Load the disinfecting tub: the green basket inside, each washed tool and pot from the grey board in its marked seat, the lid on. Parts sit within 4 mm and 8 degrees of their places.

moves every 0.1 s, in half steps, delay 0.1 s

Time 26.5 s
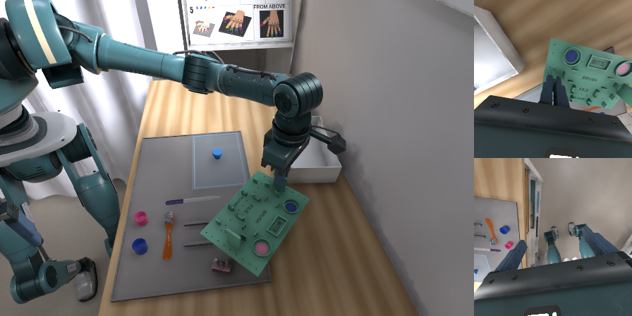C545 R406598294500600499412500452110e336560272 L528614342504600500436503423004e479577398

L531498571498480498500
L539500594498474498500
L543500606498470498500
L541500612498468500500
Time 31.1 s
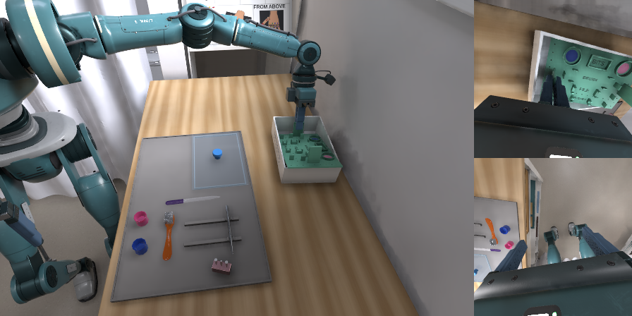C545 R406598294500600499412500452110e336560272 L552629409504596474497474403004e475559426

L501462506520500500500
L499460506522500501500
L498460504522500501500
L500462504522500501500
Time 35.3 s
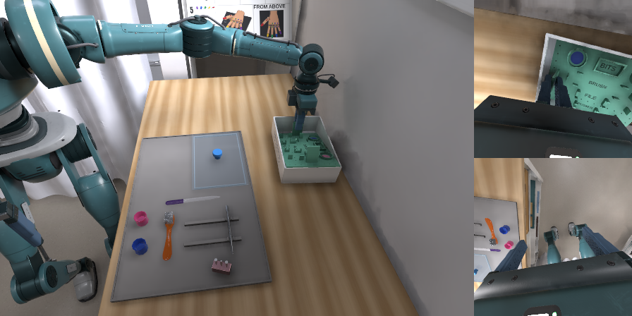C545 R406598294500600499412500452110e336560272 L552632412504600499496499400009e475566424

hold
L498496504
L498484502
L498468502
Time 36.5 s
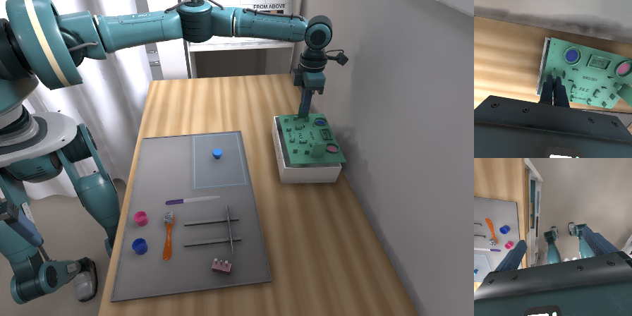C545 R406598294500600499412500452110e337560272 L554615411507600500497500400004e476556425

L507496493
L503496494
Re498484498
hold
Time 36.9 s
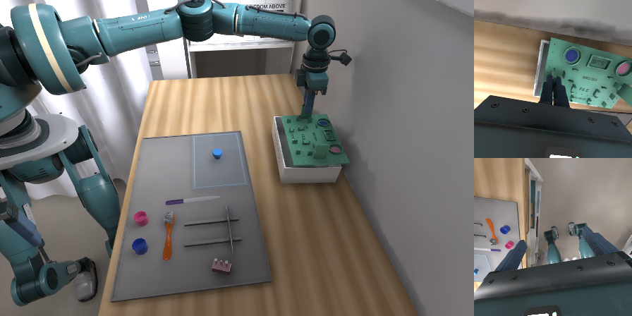C545 R406598294500600499412500452110e337561272 L555614410507600500497500400004e476553422

hold
hold
hold
hold
L493502511
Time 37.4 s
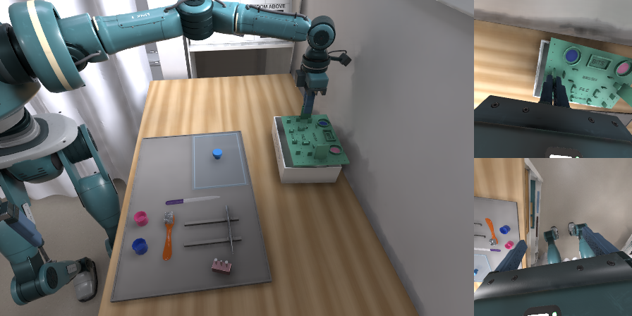C545 R406598294500600499412500452110e337560272 L555614410507600500497500400004e476553422

L489506513
L489512505
L489512505500502498500
Re500498500 L489512507e491582511
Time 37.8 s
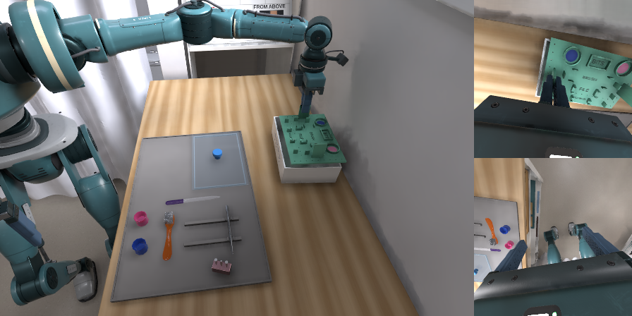C545 R406598294500600499412500452110e336559272 L554616411506600499497500400004e476558425

L491514507500500496500e489590511
L495510511e491564509
L495496511
L491498507
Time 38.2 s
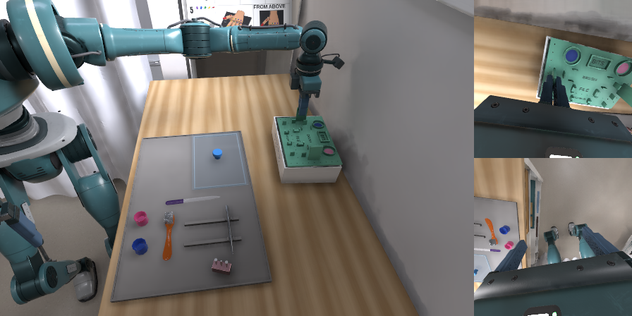C545 R406598294500600499412500452110e336560272 L552618412508600499496500400004e474569427

L493500505
L494504499500500504500
L498506498505500507500
L502512500505500507500
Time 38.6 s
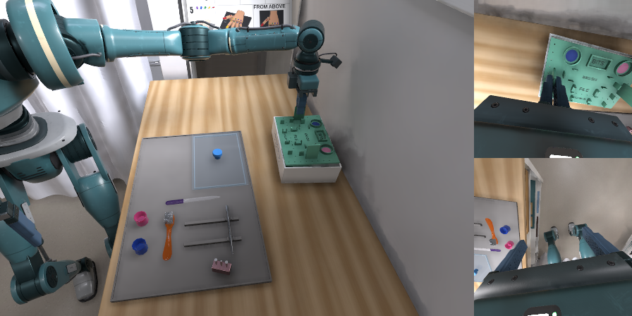C545 R406598294500600499412500452110e336559272 L551618413507600500496500400004e473571428

L504520500
L504536498
L504550496
L504550498
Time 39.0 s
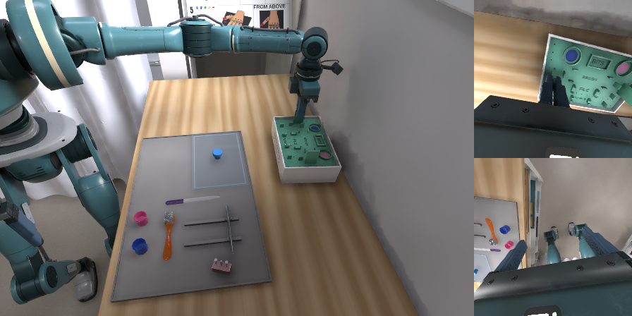C545 R406598294500600499412500452110e336560272 L551624413503600502496503400004e475569425

L502536498
L502524500
L500518500
L500512500
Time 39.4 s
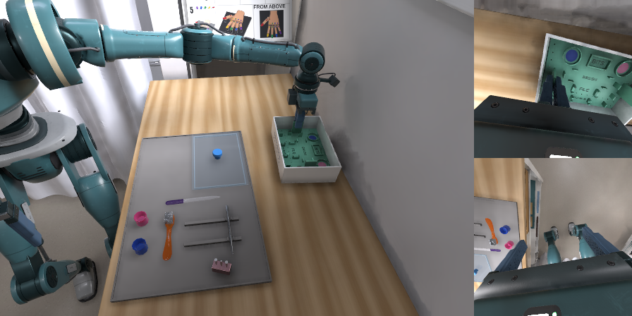C545 R406598294500600499412500452110e336560272 L552631413504600502496502400004e475571424

hold
hold
L502500498500500500514
L502500498500500500508
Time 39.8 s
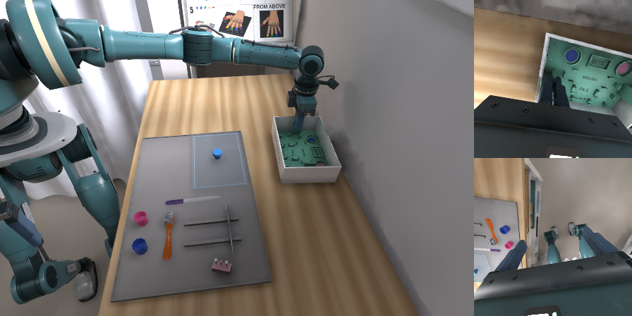C545 R406598294500600499412500452110e336560272 L552633413503600502496502400004e475572423

hold
hold
hold
L500492502
L500480502
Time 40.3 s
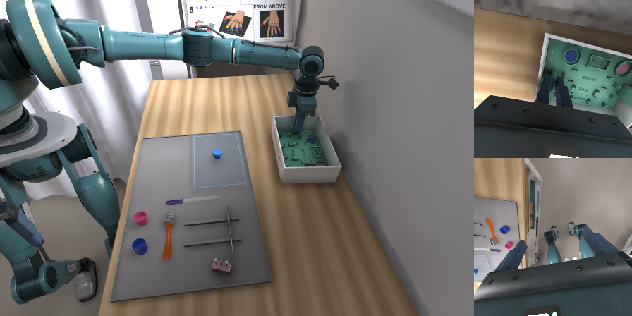C545 R406598294500600499412500452110e336560272 L552633413503600502496502400012e475572423

L496460500
L491442493500502500530
L482452482500504500500
L473476475500504498500
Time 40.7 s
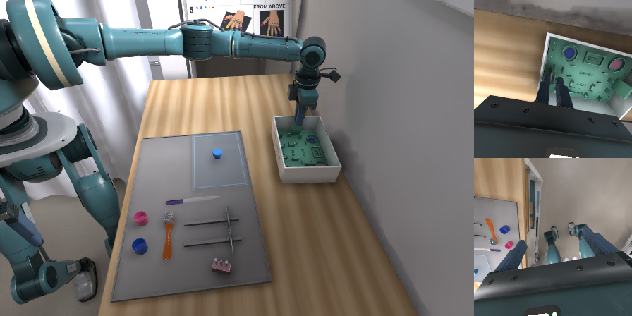C545 R406598294500600499412500452110e336560272 L551625412504600502496502400017e475568426

L467494476
L465496476498504498500
L463494474498504498500
L447498462498506498500
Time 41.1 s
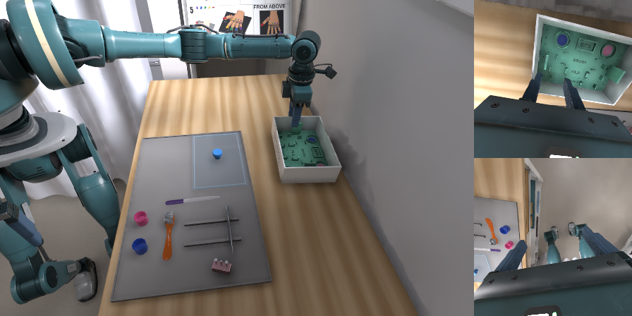C545 R406598294500600499412500452110e336560272 L545621407505600502493502400042e471575430

L427502446500508496500e467550526
L414504436499510494500e463546529
L407504430497512494500e468524532
L407504428498512496500e475510527
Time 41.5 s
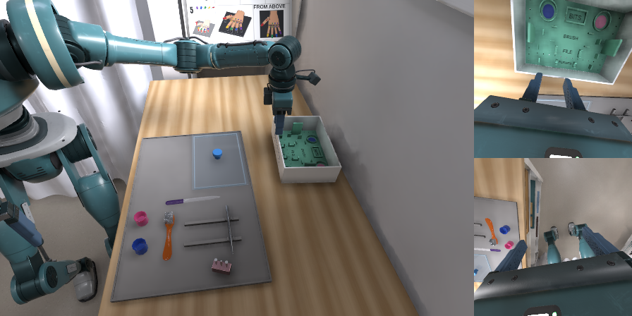C545 R406598294500600499412500452110e336560272 L532621397509600501488502401042e465585435

L409504430498512496500e482504520
L407500428498512496500e488496518
L405500429498510496500e495494511
L405500429498510496500e502496502
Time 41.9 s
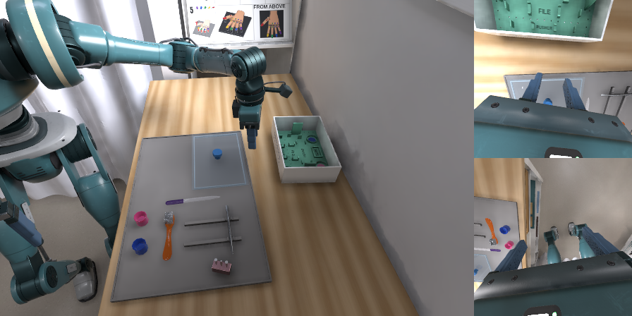C545 R406598294500600499412500452110e336559272 L513621382514599499480501402042e460586440

L407502428498512496500e509494493
L407500428498512496500e516488486
L407500428498512496500e527474477
L405502429498512496500e537456473
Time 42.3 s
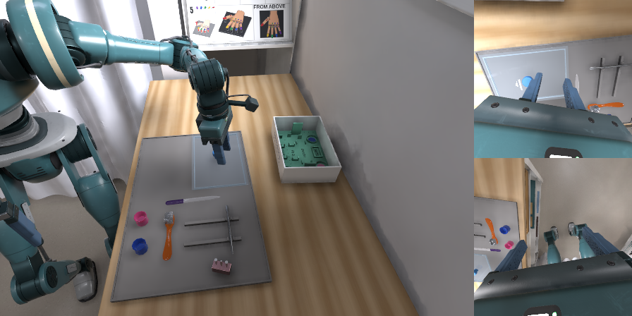C545 R406598294500600499412500452110e336559272 L494621368518598497473502404042e462584439

L407504428498512496500
L418504435498510496500
L431502446500508498500
L438500453500508498500
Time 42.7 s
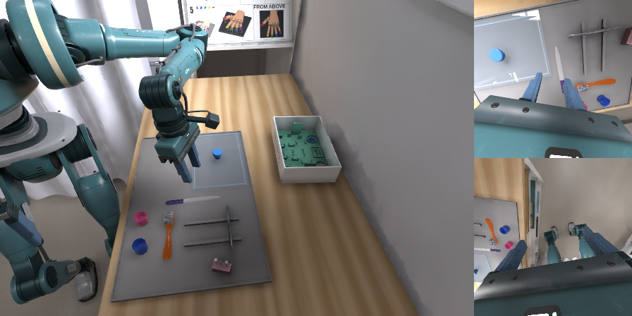C545 R406598294500600499412500452110e336559272 L475621353521598494465502406042e471571431

L438500455500506496500
L436502451500506496500
L431504448500508498500
L429506446500508498500
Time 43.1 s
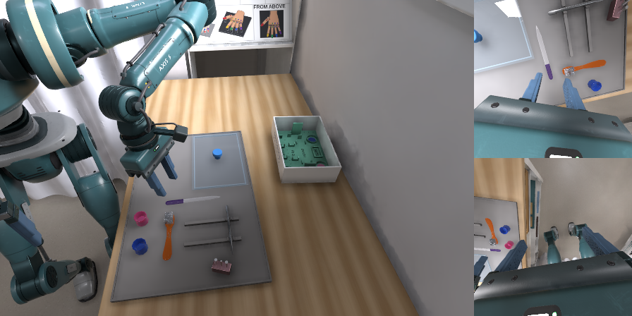C545 R406598294500600499412500452110e336559272 L463621344525597493461503408042e478540412

L436508451498508498500
L451510463498506498500
L471508477
L486506488
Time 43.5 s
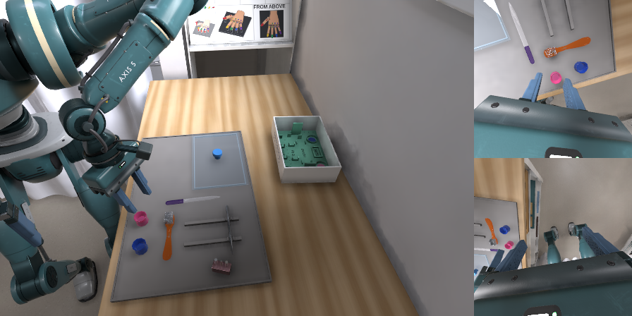C545 R406598294500600499412500452110e336559272 L449623334526596491456504410042e476528388

hold
hold
L502500500
hold
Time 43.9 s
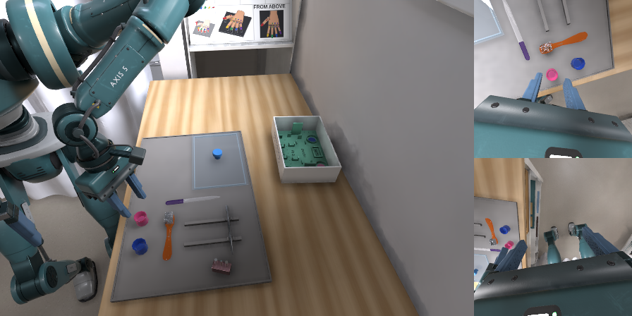C545 R406598294500600499412500452110e336559272 L448624332526596491456504410042e475528384

L502500500
hold
hold
L502508500
L502520498
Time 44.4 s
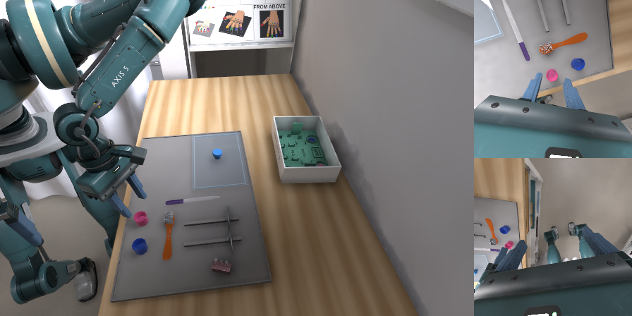C545 R406598294500600499412500452110e336559272 L448624332526596491456503410042e475528385

L502538498
L504550498
L502546500
L500532498
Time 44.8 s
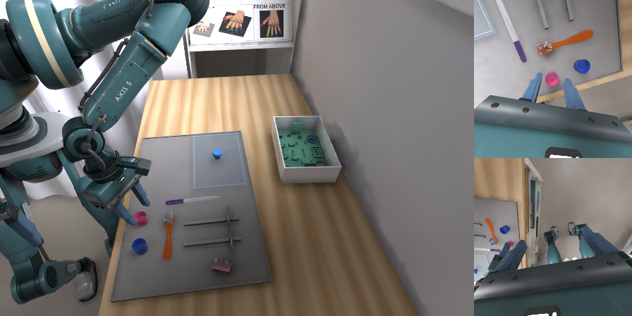C545 R406598294500600499412500452110e336559272 L449632332526596491456504410042e476531380

L498522498
L500516500
L500510500
hold
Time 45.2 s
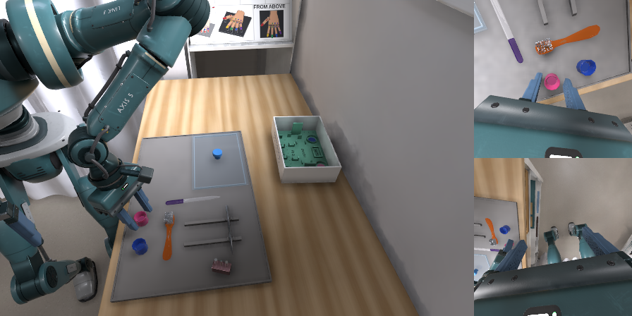C545 R406598294500600499412500452110e336559272 L449636332526596491456504410042e476534377

hold
L500498500500500500482
hold
hold
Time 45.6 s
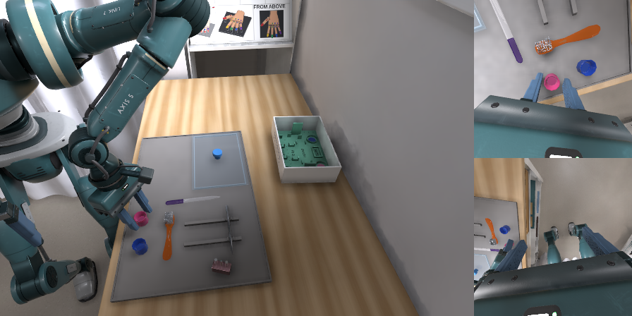C545 R406598294500600499412500452110e336559272 L448636332526596491456504410035e476534377

hold
hold
L500492500
L500480502500500500494
L500462502
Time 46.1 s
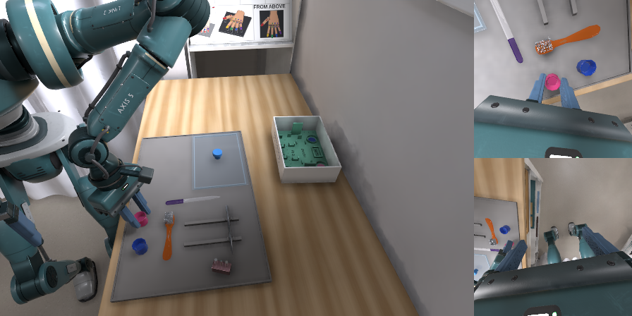C545 R406598294500600499412500452110e336560272 L448636332526596491456504410028e476534377

L500446500
L500438498
L498436498e496476535
L498452500
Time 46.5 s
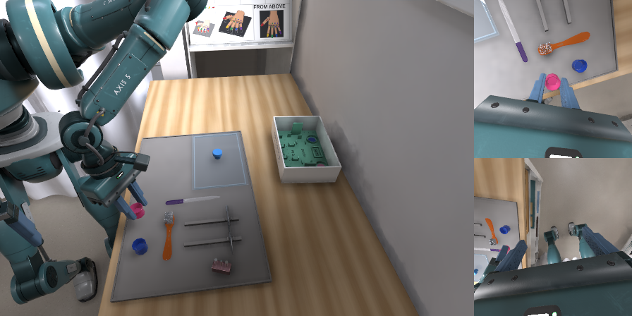C545 R406598294500600499412500452110e336560272 L449626332526596491456503410028e475528383

L500470502
L502486502
hold
hold
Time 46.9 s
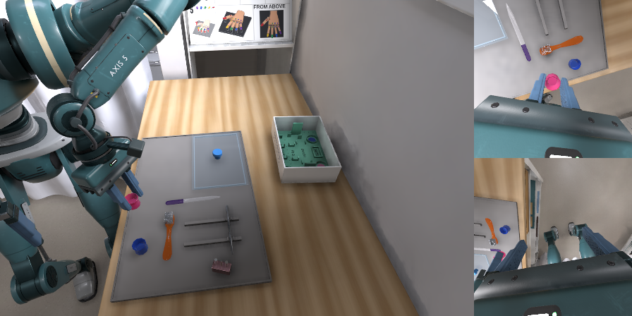C545 R406598294500600499412500452110e336559272 L448618332526596491456503410028e475526388

hold
L510500503
L523498507500498500500
L544498517500496500500
L563500525500492500500
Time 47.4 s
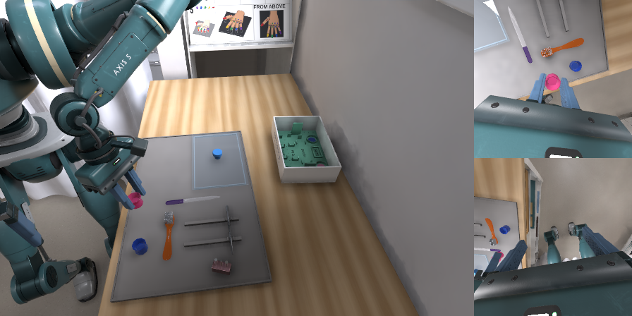C545 R406598294500600499412500452110e336559272 L452618333526596491457503410028e476528394

L586502532500490500500
L601504536500490500500
L605502540502490498500
L606502542502488498500e495606595
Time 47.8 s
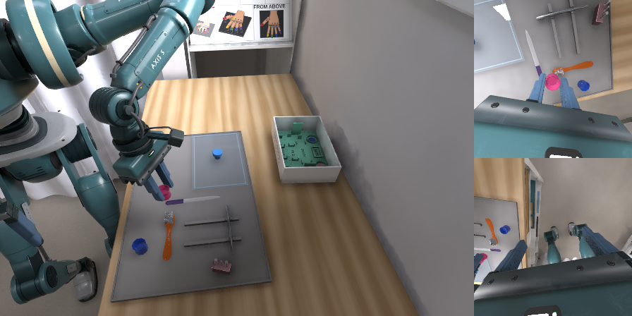C545 R406598294500600499412500452110e336559272 L467618339526596492462503408028e477536409

L605500540502488498500
L605502540500488500500
L607500540502488498500
L605498540502488498500
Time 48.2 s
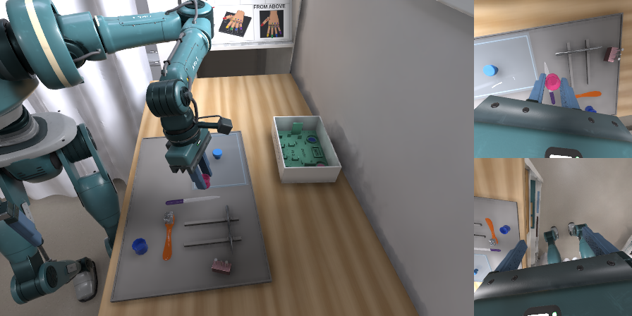C545 R406598294500600499412500452110e336559272 L489619348526596495469503405028e475561426

L607496540502488498500
L607496536500488498500
L607498536502488498500
L609500537502488498500
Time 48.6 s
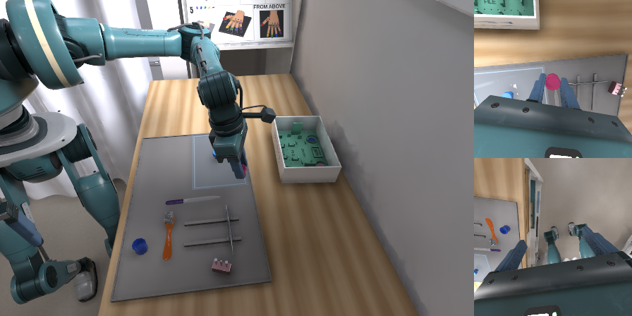C545 R406598294500600499412500452110e336559272 L510619356526596497477503403028e472572429

L607502536500490498500e511458491
L609502537500490498500
L609498539500488498500
L609490539500488498500
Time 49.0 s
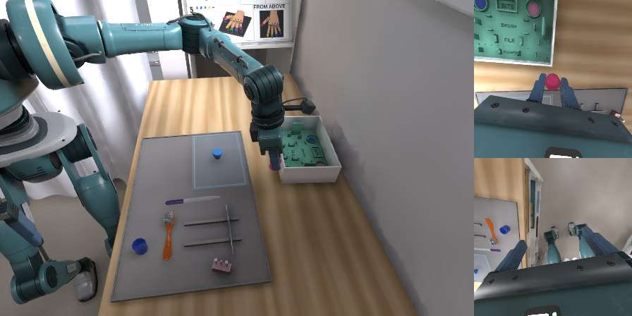C545 R406598294500600499412500452110e336560272 L532620364526597500484504401028e475563427

L609490539500488498500
L607492534500488496500
L594496527500490496500
L579496523500492498500
